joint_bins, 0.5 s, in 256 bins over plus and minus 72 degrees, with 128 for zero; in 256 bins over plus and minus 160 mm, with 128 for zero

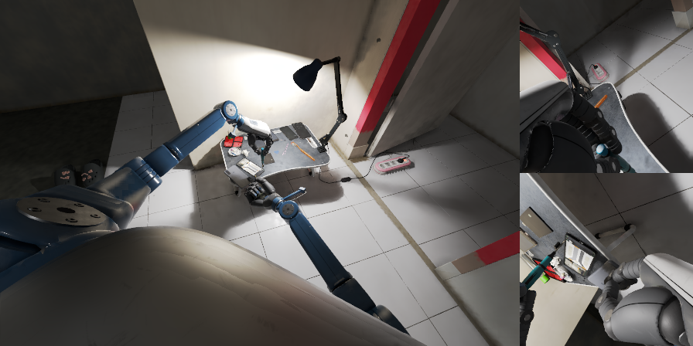R joints 24 -2 -57 67 85 -18 110, 653 373 364, 31 87 38, 13 35 -93, 0, tips 46 111 135, 41 156 173, 7 57 91, -14 54 83, -31 53 78. L joints 33 42 -26 74 80 -64 -48, 797 392 384, 3 -10 -99, -65 75 -10, 2, tips 21 -57 176, 34 -79 178, 9 -81 178, -14 -61 79, -32 -60 72. Torso joints 6. Camera 123 39 1115, 57 30 -76, 47 -88 0

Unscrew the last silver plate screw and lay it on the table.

128 128 128 128 128 128 128 0 128 128 128 128 128 128 128 128 128 128 128 128 128 128 128 113 130 132 153 79 144 206 0 128 128 128 128 128 128 128 128 128 128 128 128 128 128 128 128
